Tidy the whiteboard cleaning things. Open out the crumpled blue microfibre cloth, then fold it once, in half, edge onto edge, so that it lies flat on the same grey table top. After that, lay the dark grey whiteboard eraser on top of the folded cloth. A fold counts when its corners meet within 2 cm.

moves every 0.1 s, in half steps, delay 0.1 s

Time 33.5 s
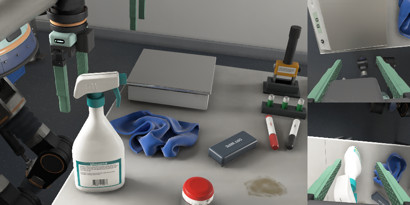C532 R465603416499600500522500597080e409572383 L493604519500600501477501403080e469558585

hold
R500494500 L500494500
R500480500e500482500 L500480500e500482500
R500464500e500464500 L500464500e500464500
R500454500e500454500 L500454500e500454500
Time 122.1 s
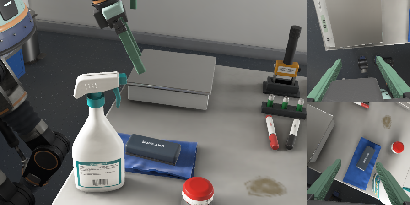C532 R496598444541591498513493401080e422537393 L493589520500600501477501403080e469543585

R500500500
hold
hold
hold
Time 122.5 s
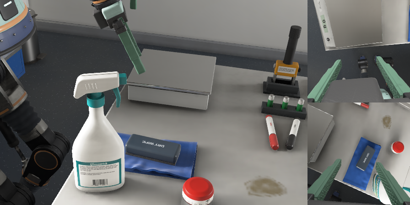C532 R496598444541591498513493401080e422537393 L493589519500600501477501403080e469543585

hold
hold
hold
hold
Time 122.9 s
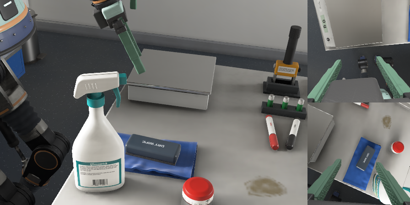C532 R496598444541591498513493401080e422537393 L493589519500600501477501403080e469543585

done
